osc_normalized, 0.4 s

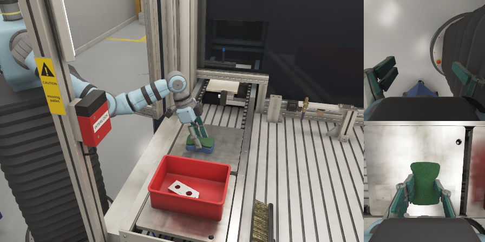R 475 -548 983, 25 -24 -94, -70 -71 0, 45. L 51 269 588, 10 7 -99, -2 -100 -8, 120. Camera 9 -1253 1595, 41 74 -53, 87 -50 -1

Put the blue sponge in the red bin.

[0.211, 0.210, 0.003, 0.000, 0.000, -0.001, 0.28, 0.000, 0.000, 0.000, 0.000, 0.000, -0.001, -1.00]
